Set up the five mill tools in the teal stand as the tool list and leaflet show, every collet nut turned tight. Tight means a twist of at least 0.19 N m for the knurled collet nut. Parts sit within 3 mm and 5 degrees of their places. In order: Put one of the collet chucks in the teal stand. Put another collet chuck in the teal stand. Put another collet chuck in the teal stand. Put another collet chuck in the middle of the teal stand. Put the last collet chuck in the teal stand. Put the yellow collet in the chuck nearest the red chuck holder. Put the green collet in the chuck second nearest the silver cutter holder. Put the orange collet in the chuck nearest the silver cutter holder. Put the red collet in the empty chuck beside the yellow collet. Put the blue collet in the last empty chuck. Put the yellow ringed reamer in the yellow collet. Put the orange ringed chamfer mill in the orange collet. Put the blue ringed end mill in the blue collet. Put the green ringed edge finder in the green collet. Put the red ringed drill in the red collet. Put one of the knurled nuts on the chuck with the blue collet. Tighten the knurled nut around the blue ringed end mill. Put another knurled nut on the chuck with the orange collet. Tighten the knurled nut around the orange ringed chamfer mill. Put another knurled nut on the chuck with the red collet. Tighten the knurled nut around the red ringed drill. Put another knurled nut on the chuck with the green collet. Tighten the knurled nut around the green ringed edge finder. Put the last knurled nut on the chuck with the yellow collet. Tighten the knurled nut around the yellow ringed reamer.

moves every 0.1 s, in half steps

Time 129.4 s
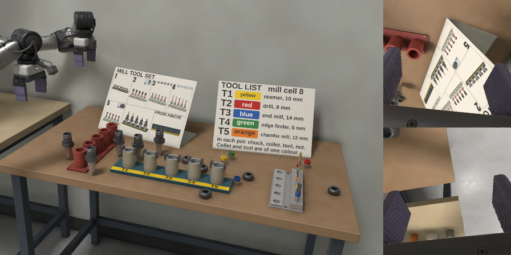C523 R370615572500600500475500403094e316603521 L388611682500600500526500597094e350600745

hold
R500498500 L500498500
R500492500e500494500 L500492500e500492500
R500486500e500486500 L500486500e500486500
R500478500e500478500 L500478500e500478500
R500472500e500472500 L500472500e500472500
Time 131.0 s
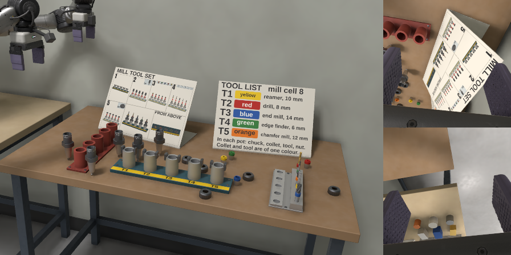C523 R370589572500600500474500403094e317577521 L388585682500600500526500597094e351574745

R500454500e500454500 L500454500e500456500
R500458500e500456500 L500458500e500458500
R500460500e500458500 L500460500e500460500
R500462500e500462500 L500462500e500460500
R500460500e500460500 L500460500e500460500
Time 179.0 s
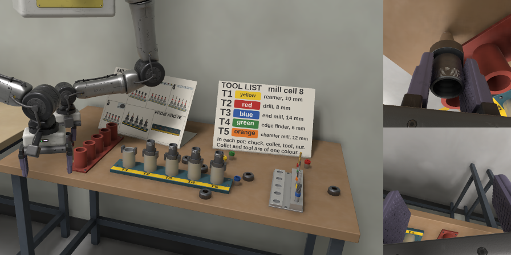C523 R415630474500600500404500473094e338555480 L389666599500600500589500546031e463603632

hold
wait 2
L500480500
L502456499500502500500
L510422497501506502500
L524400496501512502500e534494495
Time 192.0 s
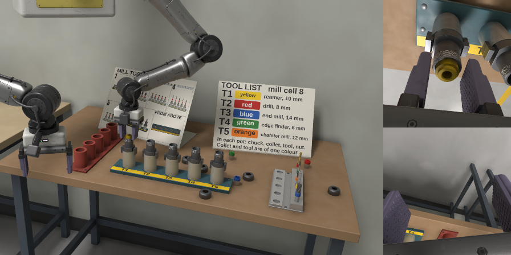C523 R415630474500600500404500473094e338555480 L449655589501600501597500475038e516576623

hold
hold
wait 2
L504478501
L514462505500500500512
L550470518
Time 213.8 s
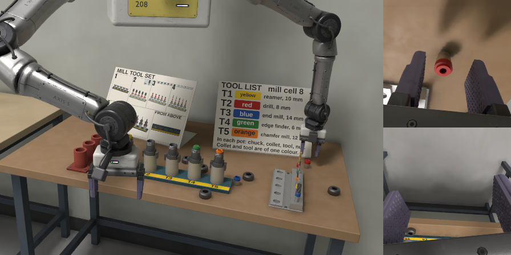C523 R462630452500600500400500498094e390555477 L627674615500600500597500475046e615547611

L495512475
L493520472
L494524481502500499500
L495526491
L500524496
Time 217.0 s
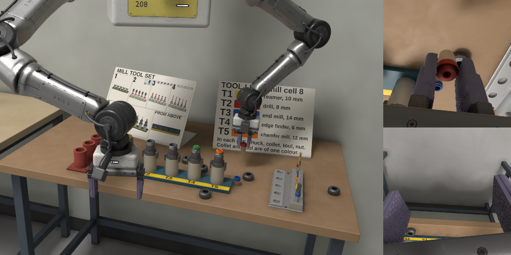C523 R462630452500600500400500498094e390555477 L554660598500600500597500475023e609554617

L378474479e457566501
L378474479e452570500
L378474479e441574501
L376474480e430576502
L376472480
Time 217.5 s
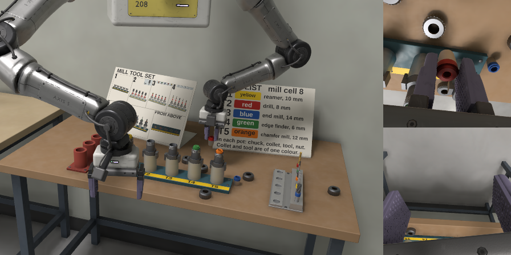C523 R462630452500600500400500498094e390555477 L522653593500600500597500475023e595572617

L377472477
L381474480
L379474481e397570492
L376472480e392564487
L378472479e386556486
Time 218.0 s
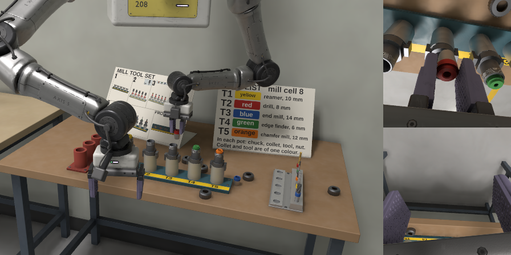C523 R462631452500600500400500498094e390555477 L493646588500600500597500475023e569591616

L381474480e384546485
L391480481e393536485
L423502486e426522487
L462524494
L490524499
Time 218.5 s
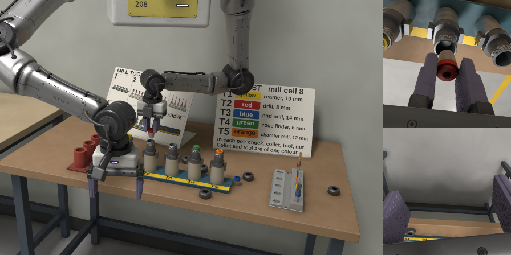C523 R462630452500600500400500498094e390555477 L470646584501600500597499475023e546599613

hold
hold
hold
L500512500
L498526501
L500532500
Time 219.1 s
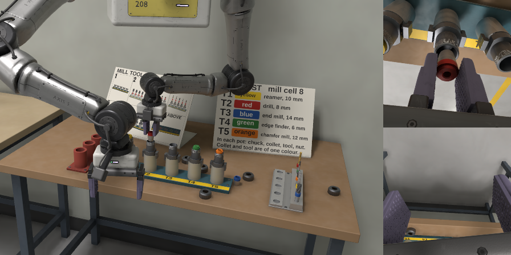C523 R462630452500600500400500498094e390555477 L470649584500600500597500475023e546599612

L500530500
L502526499
L500520500
L500512500
hold
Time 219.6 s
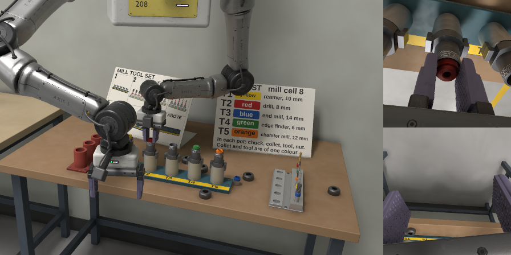C523 R462630452500600500400500498094e390555477 L470654584500600500597500475023e546599612

hold
L500500500
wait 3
L500500500500500500515
L500500500500500500511
hold
hold
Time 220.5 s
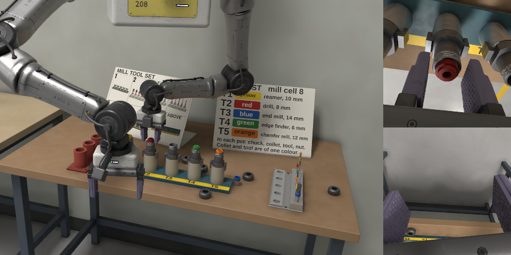C523 R462630452500600500400500498094e390555477 L470654584500600500597500475037e546599612

hold
hold
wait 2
L502480499
L509458500500502500500
L535440497500506500500
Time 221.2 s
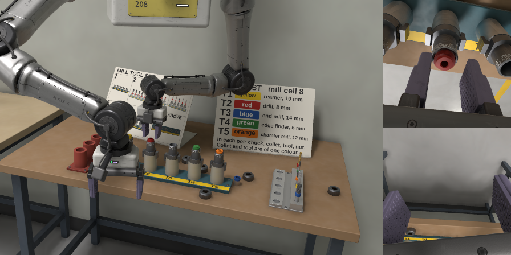C523 R462630452500600500400500498094e390555477 L471649583500600500597500474034e546599612

L567438492500512500512
L598462486500516500500e596478487
L616490483500520500500
L625506482500522500500
L624508483500522500500
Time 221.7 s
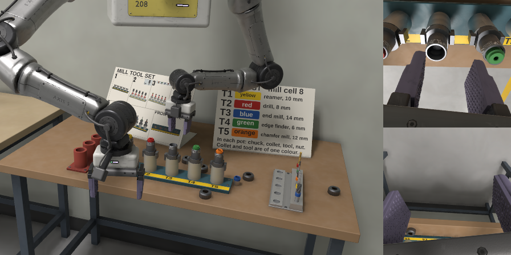C523 R462630452500600500400500498094e390555477 L498643580500600500591500458046e571592610

L624508483500522500500
L624508483499522498500e610428480
L624508483500522500500
L624510483500522500500
L621516483500522500500
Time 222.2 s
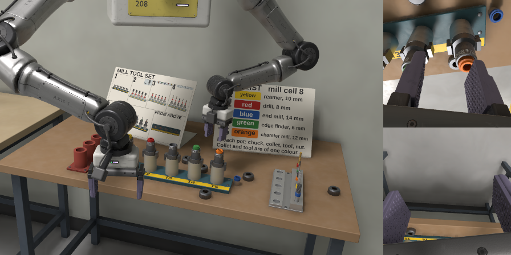C523 R462630452500600500400500498094e390555477 L531645575500600500581500441046e599573606

L617526485500522500500
L605550487500518500500
L588574490500514500500
L558596493500510500500
L529602495500506500500
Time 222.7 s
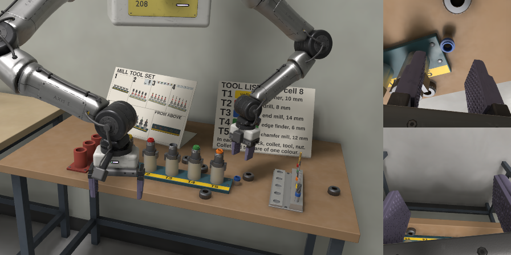C523 R462630452500600500400500498094e390555477 L553663573500600500572500431046e608562604

L509586500
L503560501
L501530502e490516490
L500510500
hold
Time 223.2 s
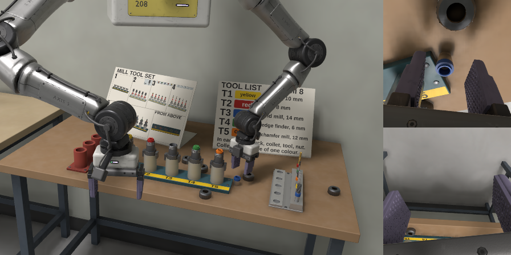C523 R462630452500600500400500498094e390555477 L553674572500600500571500430046e603569601

hold
L491504491
L482512480
L480520477
L486524483
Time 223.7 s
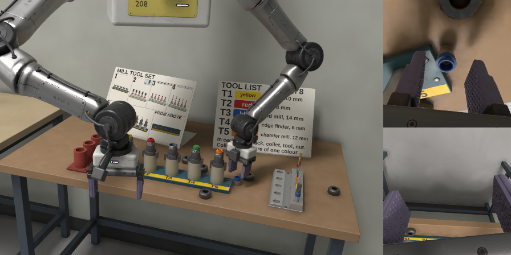C523 R462630452500600500400500498094e390555477 L550677569500600500572500430046e601572599

L495526491499500498500
L498524497
L500516500
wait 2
L500498500500500500468
hold
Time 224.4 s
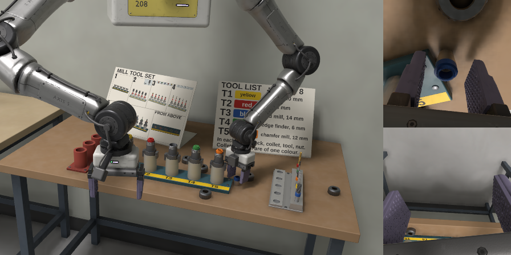C523 R462630452500600500400500498094e390555477 L550681568500600500572500430046e598576598

hold
hold
hold
hold
hold
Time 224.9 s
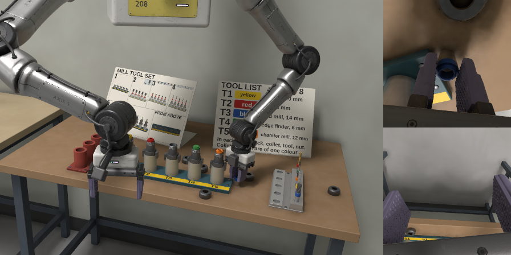C523 R462630452500600500400500498094e390555477 L550681568500600500572500430024e598576598

hold
hold
hold
L500478500
L500454500
L500422500
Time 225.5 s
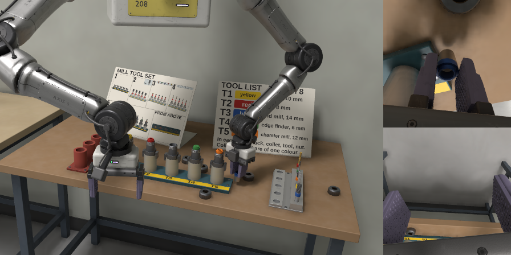C523 R462630452500600500400500498094e390555477 L550674568501600500572499430023e600573599

L498400501
L492386502500498500500
L481384504500496500500
L458392507500490500500
L432404510500484500500e497504504
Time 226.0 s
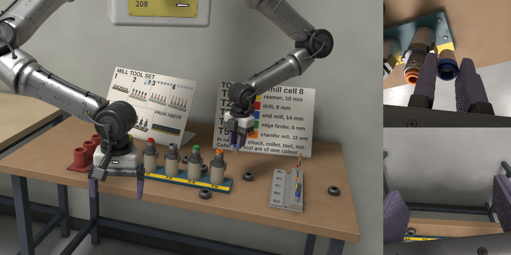C523 R462630452500600500400500498094e390555477 L544645569501600500575499434023e608562603

L408432515500478500500
L391456518500474500500
L381482521501470502500
L378500520500468500500
L380510519500470500500
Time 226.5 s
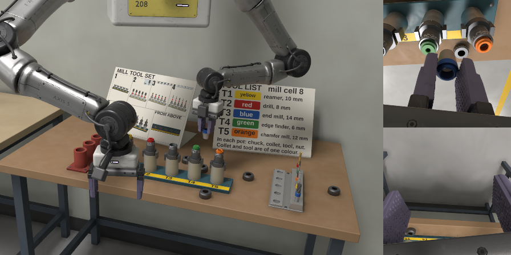C523 R462630452500600500400500498094e390555477 L519638574501600500588499452023e593579605

L380512519500470500500
L384514519500472500500e390564516
L395516518500474500500e399550513
L431526511500484500500
L467534507500492500500
